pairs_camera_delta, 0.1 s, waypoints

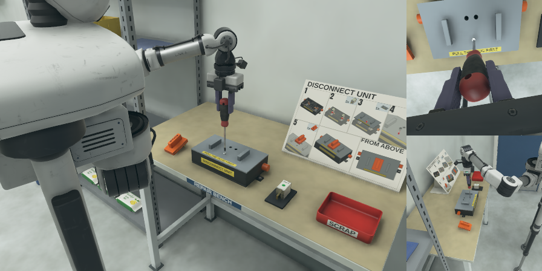R 73 -91 998, 3 88 48, 83 24 -50, 33. Base. Camera 649, -3 -88 -48

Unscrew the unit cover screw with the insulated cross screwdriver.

position x=+0 y=+0 z=+0 rotation rx=-0.1 ry=-0.4 rz=-0.1 grip=-9 | base forward=+0 left=+0 turn_left=+0.0
